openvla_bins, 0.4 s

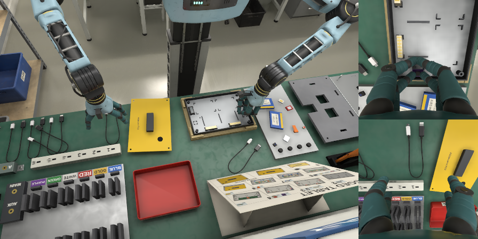R -265 1 790, -5 51 86, 98 -15 14, 112, tips 19 -66 131, 19 66 131, -19 66 131, -19 -66 131. L 279 -40 943, -27 53 80, -21 -84 49, 0, tips 19 2 128, 19 -7 130, -19 -13 132, -19 11 132. Base. Camera 1631, 5 -51 -86

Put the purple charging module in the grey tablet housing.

128 128 128 128 128 128 255 128 128 128 128 128 128 128 128 128 128 128 128 127 129 132 128 128 128 0 128 128 128 128 128 128 128 128 128 128 128 128 128 128 128
